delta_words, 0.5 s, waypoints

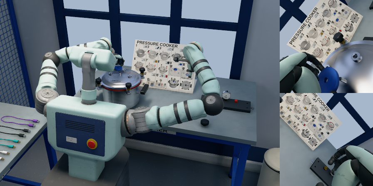R 251 782 1456, 0 100 0, 29 0 96, 27, tips 13 12 91, 13 67 92, 5 36 63. L -137 861 1685, -1 100 0, -60 0 -80, 31, tips 13 -10 91, 13 -69 92, 6 -38 53. Base. Camera 1924, -1 52 85, 100 1 0

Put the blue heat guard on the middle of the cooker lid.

R right 0t500500500i500500500m500500499 L right 12 down 3 near 9 tipaway 0 close 15t501493500i501507499m500500501
